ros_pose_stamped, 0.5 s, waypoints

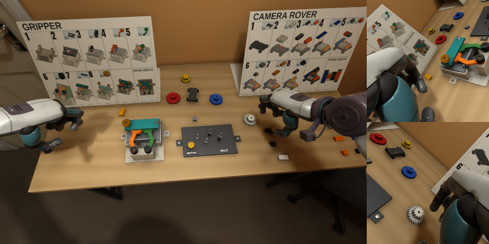R 755 -511 88, 2 1 -100, 93 37 2, 39, tips 22 18 144, 22 99 145, 9 54 93. L 654 91 150, 1 0 -100, -85 52 -1, 16, tips 24 -32 133, 26 -84 135, 9 -54 93. Base. Camera 456 -234 601, 49 1 -87, 3 -100 0
right_pose: {position: {x: 0.7551, y: -0.5108, z: 0.0881}, orientation: {x: 0.563, y: 0.826, z: 0.008, w: 0.006}}
right_gripper: {position: 0.0387}
right_thumb: {thumb_x: 0.0221, thumb_y: 0.0175, thumb_z: 0.1441}
right_index: {index_x: 0.0221, index_y: 0.0989, index_z: 0.1454}
right_middle: {middle_x: 0.0089, middle_y: 0.0544, middle_z: 0.0931}
left_pose: {position: {x: 0.6545, y: 0.0909, z: 0.1503}, orientation: {x: -0.488, y: 0.873, z: -0.002, w: 0.005}}
left_gripper: {position: 0.0165}
left_thumb: {thumb_x: 0.0241, thumb_y: -0.0323, thumb_z: 0.1335}
left_index: {index_x: 0.0257, index_y: -0.0840, index_z: 0.1351}
left_middle: {middle_x: 0.0089, middle_y: -0.0543, middle_z: 0.0927}
base: {forward: 0.0000, left: 0.0000, turn_left: 0.000}

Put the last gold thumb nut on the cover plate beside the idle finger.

right_pose: {position: {x: 0.7573, y: -0.5727, z: 0.0590}, orientation: {x: 0.564, y: 0.826, z: 0.005, w: 0.007}}
right_gripper: {position: 0.0388}
right_thumb: {thumb_x: 0.0214, thumb_y: 0.0173, thumb_z: 0.1448}
right_index: {index_x: 0.0220, index_y: 0.0988, index_z: 0.1454}
right_middle: {middle_x: 0.0089, middle_y: 0.0544, middle_z: 0.0924}
left_pose: {position: {x: 0.6546, y: 0.0912, z: 0.1499}, orientation: {x: -0.488, y: 0.873, z: -0.002, w: 0.004}}
left_gripper: {position: 0.0163}
left_thumb: {thumb_x: 0.0241, thumb_y: -0.0322, thumb_z: 0.1331}
left_index: {index_x: 0.0256, index_y: -0.0835, index_z: 0.1352}
left_middle: {middle_x: 0.0090, middle_y: -0.0542, middle_z: 0.0927}
base: {forward: 0.0000, left: -0.0001, turn_left: 0.000}
